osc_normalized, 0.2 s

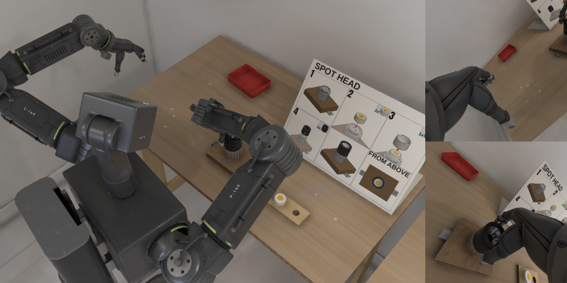R 463 119 107, 0 1 -100, 100 -7 0, 74, tips 13 -4 105, 20 83 105, 5 83 105, -8 34 55, -18 32 50. L 329 461 247, 0 0 -100, -100 0 0, 81, tips 13 10 103, 18 -89 104, 3 -90 105, -11 -90 102, -24 -88 86. Base. Camera -114 -587 1156, 37 53 -76, 78 -62 -5

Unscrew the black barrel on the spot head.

[-0.002, -0.004, -0.004, -0.008, 0.003, -0.203, -0.84, 0.000, 0.000, 0.000, 0.000, 0.000, 0.000, 0.000, 0.000, 0.000, 0.000, 0.000, 0.000, 0.000, 0.000, 0.000, 0.002, -0.002, 0.000, 0.000, 0.000, 0.000, -1.00, 0.000, 0.000, 0.000, 0.000, 0.000, 0.000, 0.000, 0.000, 0.000, 0.000, 0.000, 0.000, 0.000, 0.000, 0.000, 0.000, 0.000, 0.000]
